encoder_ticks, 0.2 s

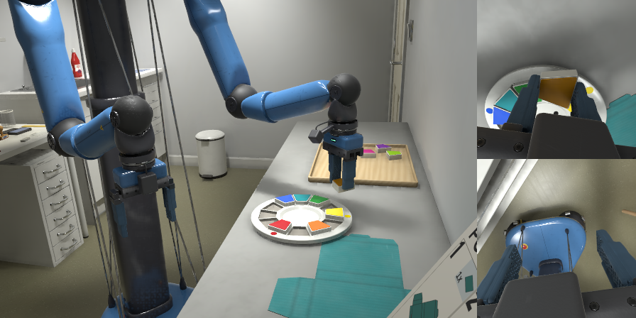R joints -12 4 110 0 -113 12, 439 -142 87, 0 0 -100, 0 -100 0, 94. L joints 14 18 88 0 -107 66, 530 326 78, -1 0 -100, 98 -18 -1, 40. Torso joints 735. Camera 1193 -393 474, -80 51 -32, 55 83 -6
1916,2088,3296,2048,760,2181,94,2204,2257,3050,2046,834,2799,40,735

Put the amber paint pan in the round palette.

1916,2088,3296,2049,760,2181,94,2156,2277,3020,2051,847,2950,34,735
